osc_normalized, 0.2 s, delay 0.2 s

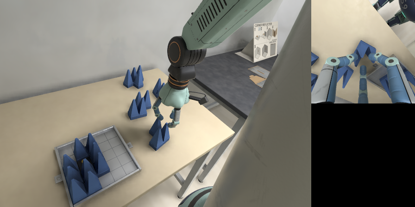R 285 26 127, 1 0 -100, -40 92 0, 31, tips 0 -23 146, 20 12 147, -20 12 147. Base. Camera -44 269 538, 66 -37 -65, -38 -91 13

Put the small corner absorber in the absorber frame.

[0.009, -0.004, -0.099, -0.009, 0.000, 0.000, 0.58, 0.000, 0.000, 0.000, 0.000, 0.000, 0.000, 0.000, 0.000, 0.000, 0.000, 0.000, 0.000]
